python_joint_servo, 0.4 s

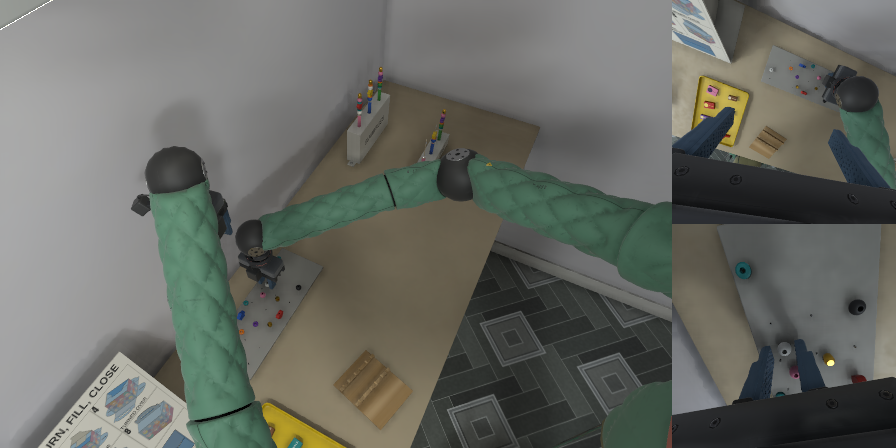R joints 62 37 -78 69 70 -76 -50, 914 -316 29, 0 0 -100, -99 14 0, 26. L joints 71 0 -51 70 56 -116 55, 888 -150 421, 0 0 -100, 0 -100 0, 110. Torso joints 834. Base. Camera 501 206 1123, 22 -56 -80, -94 -33 -2
right.servo_j([1.076, 0.645, -1.365, 1.206, 1.225, -1.333, -0.867])
right.gripper.move(0.026)
left.servo_j([1.247, -0.001, -0.898, 1.230, 0.970, -2.032, 0.968])
left.gripper.move(0.110)
torso.move(0.834)
base.move(0.000, 0.000, 0.000)

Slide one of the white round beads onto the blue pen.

right.servo_j([1.070, 0.641, -1.365, 1.198, 1.222, -1.327, -0.870])
